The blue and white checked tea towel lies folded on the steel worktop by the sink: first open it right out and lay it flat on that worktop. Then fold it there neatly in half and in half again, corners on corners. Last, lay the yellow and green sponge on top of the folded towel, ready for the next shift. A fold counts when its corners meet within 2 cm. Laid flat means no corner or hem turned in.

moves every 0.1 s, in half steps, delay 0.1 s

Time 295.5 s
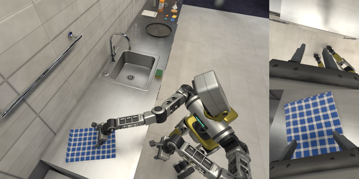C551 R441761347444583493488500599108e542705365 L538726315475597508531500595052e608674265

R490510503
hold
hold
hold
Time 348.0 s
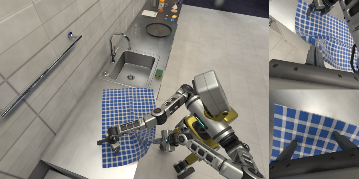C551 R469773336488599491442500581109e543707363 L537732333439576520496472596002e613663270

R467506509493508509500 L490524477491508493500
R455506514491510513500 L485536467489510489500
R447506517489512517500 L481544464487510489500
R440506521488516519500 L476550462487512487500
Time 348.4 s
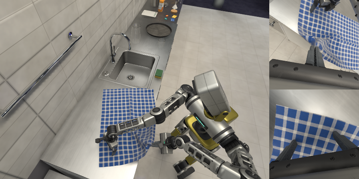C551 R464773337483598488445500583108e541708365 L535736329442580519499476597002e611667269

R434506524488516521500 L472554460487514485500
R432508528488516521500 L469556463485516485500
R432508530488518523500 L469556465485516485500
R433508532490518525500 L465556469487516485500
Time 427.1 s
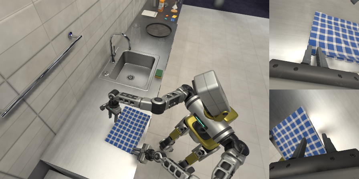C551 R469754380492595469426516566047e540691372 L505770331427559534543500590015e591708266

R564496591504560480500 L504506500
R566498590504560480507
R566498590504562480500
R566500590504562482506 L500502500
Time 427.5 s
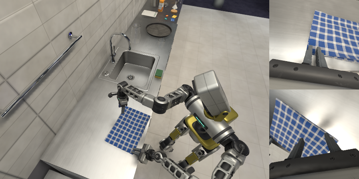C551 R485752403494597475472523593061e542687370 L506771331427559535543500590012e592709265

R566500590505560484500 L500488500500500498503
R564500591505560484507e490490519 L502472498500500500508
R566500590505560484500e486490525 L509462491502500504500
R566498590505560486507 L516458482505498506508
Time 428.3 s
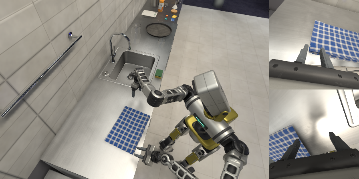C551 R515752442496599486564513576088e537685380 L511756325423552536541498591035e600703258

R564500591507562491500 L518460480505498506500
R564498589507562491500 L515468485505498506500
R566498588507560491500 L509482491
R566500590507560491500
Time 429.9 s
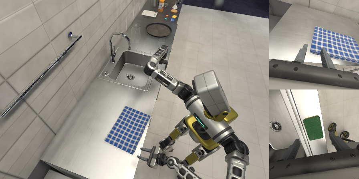C551 R569751515501600499595499468088e535692451 L515748321420547537541497591040e609701253

hold
R500500498
R500506500
R500526500
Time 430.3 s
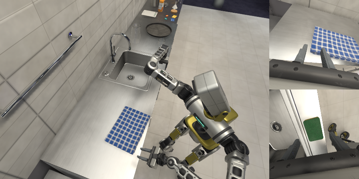C551 R569751516501600500595499468088e536692452 L515748321420547537541497591040e608701253

R502550500
R502568500
R500576498
R500568498
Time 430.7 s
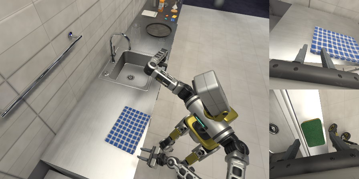C551 R570763516501600500595499468088e536694454 L515748321420547537541497591040e609701253

R500552500
R500528500
hold
hold
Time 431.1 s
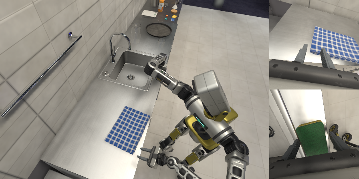C551 R570772516501600500595499468088e536696455 L515748321420547537541497591040e609701253

R500498500500500500481
hold
hold
hold
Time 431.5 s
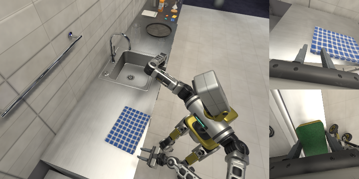C551 R570772516501600500595499468069e536696455 L515748321420547537541497591040e609701253

R500500500500500502481
hold
R500500500500500500500
hold
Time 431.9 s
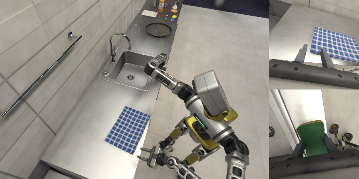C551 R570772516500600500595500468052e537696456 L515748321420547537541497591040e609701253

R500502500500500500497
hold
R500496500
R500476500
R500458500
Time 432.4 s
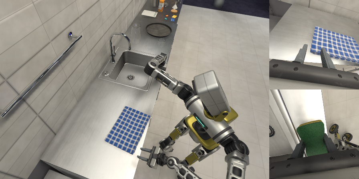C551 R570772516500600500595500468052e536696455 L515748321420547537541497591040e609701253

R500468500
hold
hold
hold
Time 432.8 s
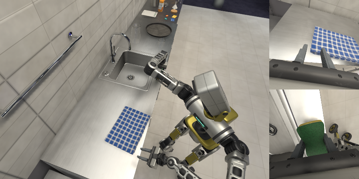C551 R570765516500600500595500468052e536695454 L515748321420547537541497591040e608701253

R482478484 L508488479502500502510
R463458465 L518476458503500506521
R447458443 L521472448503500506500
R442472433500502500500 L520472454503502506500
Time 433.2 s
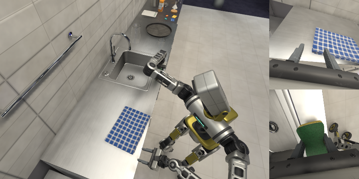C551 R566761512500600500595500468052e534692449 L517745317419545538541497591061e613700250

R462486455e489468447 L512484473
R489496485e513450485 L505496491
Re527442506
Re531444507
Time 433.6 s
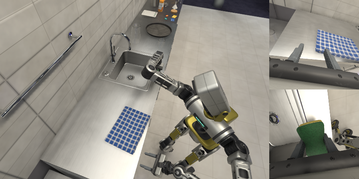C551 R558757503500600500595500468052e531685438 L520742310418543539542497591061e620697248

Re531448507
Re533450509
R498500500e537452509 L500500500
Re539456511
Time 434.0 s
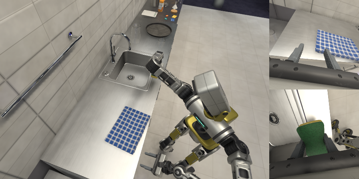C551 R558757503500600500595500468052e538673440 L520742310418543539542497591061e620697248

Re539460513
Re539464513
Re541466512
R493498491e532470503 L501496494500500500509
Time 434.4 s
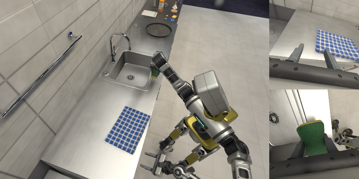C551 R557757503500600500595500468052e547664443 L520742310418543539542497591061e620697248

R466498459500502498500e505478467 L508488479502500502500
R439498427 L513484471502498504500
R432498414500502500500 L508490479
R432500416500504500500
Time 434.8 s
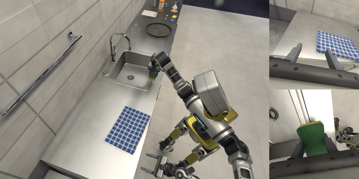C551 R550757495501600500594499467052e549659436 L522740307418541539541496591070e624696247

R432502418500504500500
R432500416
R432500416498502500500e491504426
R432500418498504500500e494506430
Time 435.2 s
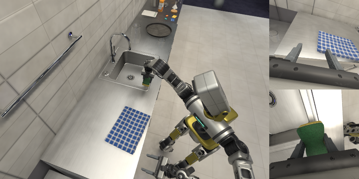C551 R535757476501600501594500465052e544660418 L522739306417541539541497591070e625695246

R432500418
R432500416500502502500
R436500413500504502500
R442500411
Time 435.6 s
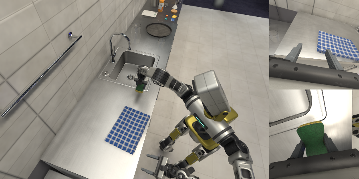C551 R520757457501600501593500463052e543662402 L522739306417541538541497591070e625695246

R448502408498502500500
R453502404498502500500e517516438
R459502401500504500500e523514440
R465502399e525512444
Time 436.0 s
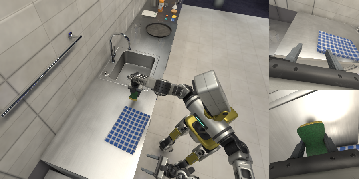C551 R508758437501600500592499461052e545667386 L522739306417541538541497591070e625695246

R469504396498502500500e526512450
R471504396498502500500e526516451
R471504398500504500500
R473506398e522520458
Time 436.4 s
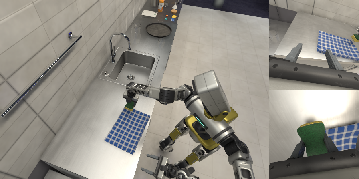C551 R501758414501600500591499459052e551670374 L522739306417541539541497591070e625695246

R473512398e516506478
R477522404e508496495
R483534417e498500502
R488542437e494512497
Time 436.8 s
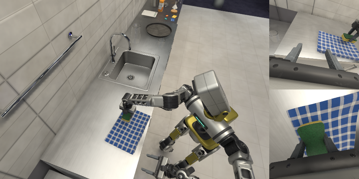C551 R495761392501600501591499458052e554673368 L522739306417541539541497591070e625695246

R496542458
R500534476498500502515
R501516490
R502504498
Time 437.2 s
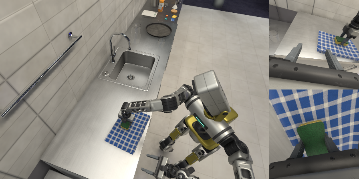C551 R494770381500600500590500457066e553676366 L522739306417541539541497591070e625695246

hold
R498500500500500500517
hold
hold
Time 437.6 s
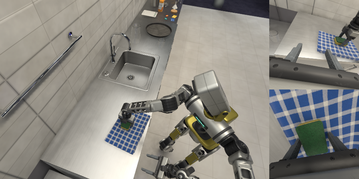C551 R494770381500600500590500457080e553677366 L522739306417541539541497591070e625695246

hold
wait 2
R500470500e509482507
R500440502500498500500e516460519
R503420508500496500500e522452522
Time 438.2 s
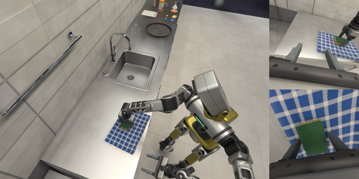C551 R494770381500600500590500457084e554675367 L522739306417541539541497591070e625695247

R506416518500494500500
R510422541500494498500
R512434563500494498500
R515452579500496500500
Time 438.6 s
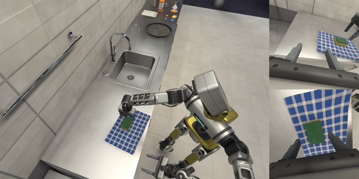C551 R495750386500600500592500461084e559665371 L522739306417541539541497591070e625695247

R518466587500496500500
R520470589500494500500
R518470589500494500500
R518472589502496500500
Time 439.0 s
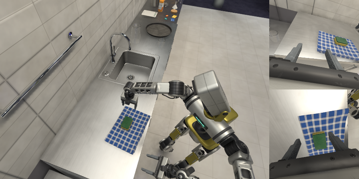C551 R499741404500600499594500465084e560658380 L522739306417541539541497591070e625695247

R518474585502496500500
R514476571500496500500
R511482555
R507490530502498500500
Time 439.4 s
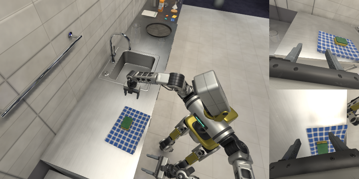C551 R502736421500600500595500468084e560653389 L522739306417541539541497591070e625695247

hold
hold
R500500500
hold
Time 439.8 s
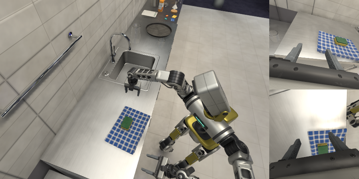C551 R504734426500600500595500469084e560652390 L522739306417541539541497591070e625695247

hold
hold
hold
hold
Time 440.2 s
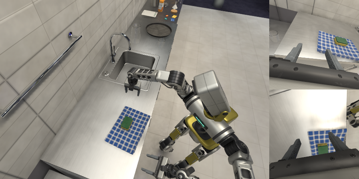C551 R504734426500600500595500469084e560652390 L522739306417541539541497591070e625695247

hold
hold
